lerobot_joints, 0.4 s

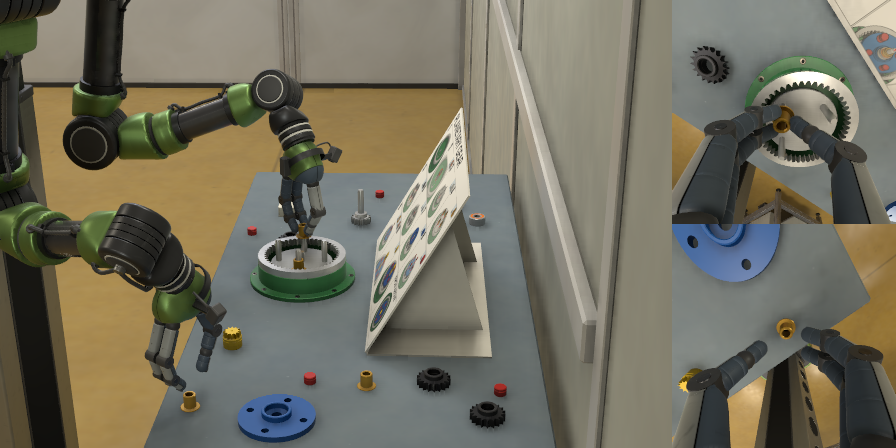R joints 33 -22 128 41 -104 97, 310 -287 60, 0 0 -100, -50 -87 0, 35, tips 0 -27 146, 12 26 147, -12 25 147. L joints 1 -17 129 28 -82 138, 387 174 87, 0 -1 -100, 71 -71 0, 8, tips 0 13 145, 12 -11 146, -12 -12 147. Torso joints 668. Base. Camera 748 -1570 852, -16 91 -39, 99 16 -2
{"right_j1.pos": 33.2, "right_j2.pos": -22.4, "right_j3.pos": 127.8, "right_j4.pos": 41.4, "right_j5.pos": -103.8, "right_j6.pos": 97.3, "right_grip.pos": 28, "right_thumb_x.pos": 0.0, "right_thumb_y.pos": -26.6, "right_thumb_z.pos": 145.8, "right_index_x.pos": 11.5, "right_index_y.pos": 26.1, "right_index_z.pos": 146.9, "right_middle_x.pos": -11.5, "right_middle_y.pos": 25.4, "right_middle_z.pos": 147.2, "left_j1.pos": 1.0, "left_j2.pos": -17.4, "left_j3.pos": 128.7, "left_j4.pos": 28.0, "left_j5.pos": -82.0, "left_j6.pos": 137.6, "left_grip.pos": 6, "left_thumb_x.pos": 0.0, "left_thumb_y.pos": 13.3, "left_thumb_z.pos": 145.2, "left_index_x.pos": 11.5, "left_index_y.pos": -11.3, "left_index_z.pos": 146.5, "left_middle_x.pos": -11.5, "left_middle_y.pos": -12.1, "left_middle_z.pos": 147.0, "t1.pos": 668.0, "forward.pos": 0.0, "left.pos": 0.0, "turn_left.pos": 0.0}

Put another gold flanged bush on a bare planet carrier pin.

{"right_j1.pos": 33.2, "right_j2.pos": -22.5, "right_j3.pos": 127.8, "right_j4.pos": 41.4, "right_j5.pos": -103.8, "right_j6.pos": 97.3, "right_grip.pos": 28, "right_thumb_x.pos": 0.0, "right_thumb_y.pos": -26.7, "right_thumb_z.pos": 145.8, "right_index_x.pos": 11.5, "right_index_y.pos": 25.5, "right_index_z.pos": 146.8, "right_middle_x.pos": -11.5, "right_middle_y.pos": 24.7, "right_middle_z.pos": 147.1, "left_j1.pos": 1.1, "left_j2.pos": -18.1, "left_j3.pos": 126.3, "left_j4.pos": 28.3, "left_j5.pos": -79.3, "left_j6.pos": 136.0, "left_grip.pos": 0, "left_thumb_x.pos": 0.0, "left_thumb_y.pos": 5.5, "left_thumb_z.pos": 142.3, "left_index_x.pos": 11.5, "left_index_y.pos": -6.1, "left_index_z.pos": 144.4, "left_middle_x.pos": -11.5, "left_middle_y.pos": -4.2, "left_middle_z.pos": 144.0, "t1.pos": 668.0, "forward.pos": 0.1, "left.pos": 0.1, "turn_left.pos": 0.0}
